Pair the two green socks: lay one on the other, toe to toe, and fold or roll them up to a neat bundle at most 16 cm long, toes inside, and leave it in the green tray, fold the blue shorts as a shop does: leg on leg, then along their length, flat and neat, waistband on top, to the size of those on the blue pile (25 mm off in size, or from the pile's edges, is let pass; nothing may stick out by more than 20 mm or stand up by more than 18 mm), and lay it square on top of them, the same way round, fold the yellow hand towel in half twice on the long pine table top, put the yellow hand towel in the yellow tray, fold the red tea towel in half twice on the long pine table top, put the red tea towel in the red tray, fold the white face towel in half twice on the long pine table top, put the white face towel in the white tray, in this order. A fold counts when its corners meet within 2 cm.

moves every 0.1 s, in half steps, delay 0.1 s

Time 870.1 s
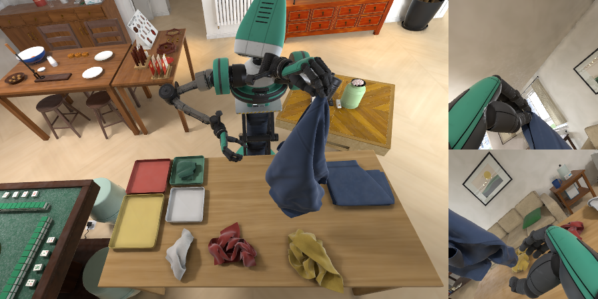C552 R503701407589518458457499410049t515515624i521578626m504579625r488579621l472580610e407684502 L555594369551537423479593531000t515459625i520447626m504450626r487453621l472451609e593644442

hold
hold
R500500500
hold
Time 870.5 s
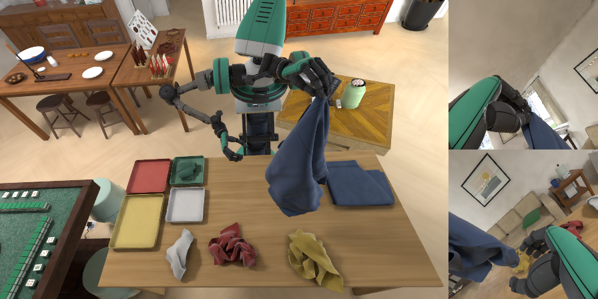C552 R504700407589517457456500410049t515515624i521578626m504579625r488579621l472580610e407684501 L555594369552537423479593531000t515459625i520447626m504450626r487453621l472451609e592644442

hold
hold
hold
hold
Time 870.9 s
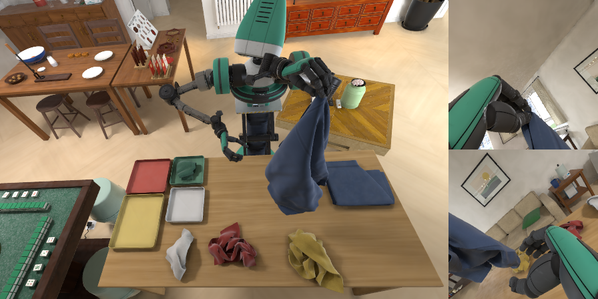C552 R504700406589517457456500410049t515515624i521578626m504579625r488579621l472580610e407684501 L555594369552537423479593531000t515459625i520447626m504450626r487453621l472451609e592644442

hold
L500498500
hold
hold
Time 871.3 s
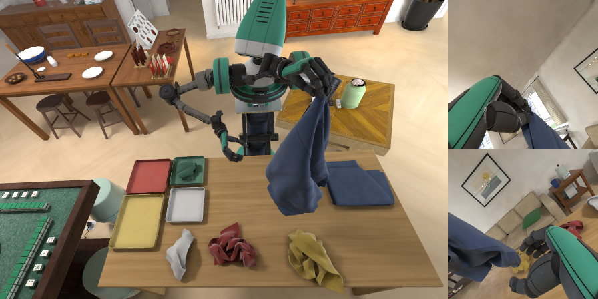C552 R504700406589517457456500410049t515515624i521578626m504579625r488579621l472580610e407684501 L555594369552537423479593531000t515459625i520447626m504450626r487453621l472451609e592644442

hold
hold
hold
hold
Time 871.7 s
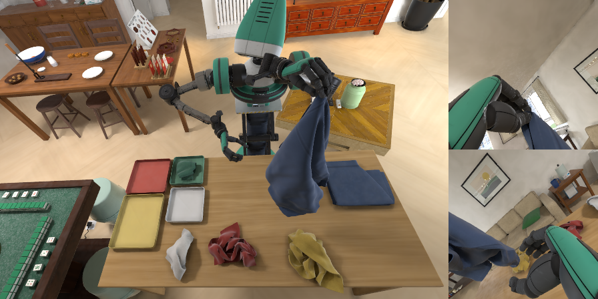C552 R504700406589517457456500410049t515515624i521578626m504579625r488579621l472580610e407684501 L555594369552537423479593531000t515459625i520447626m504450626r487453621l472451609e592644442

hold
hold
hold
hold
